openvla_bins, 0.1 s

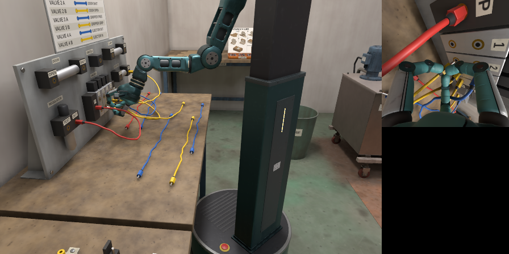R -332 -79 1121, -73 49 47, -28 -85 45, 9, tips 0 -14 138, 8 4 134, -14 8 139. Base. Camera 1290, -2 -91 -42

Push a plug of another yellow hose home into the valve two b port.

128 128 128 128 128 128 0 128 128 128 128 128 128 128 128 128 128 128 128
